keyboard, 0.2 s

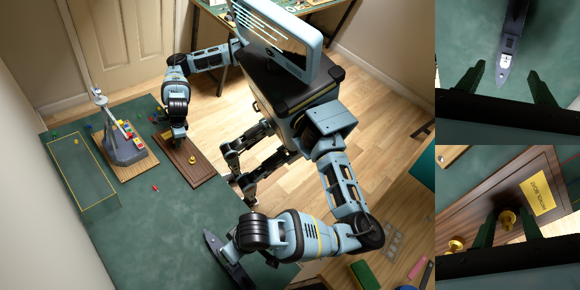R -41 851 631, 0 100 0, -35 0 94, 42. L 176 748 163, 0 100 0, -75 0 -66, 74. Base. Camera 889, 13 80 59, 99 -17 0

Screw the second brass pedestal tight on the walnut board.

R> q21
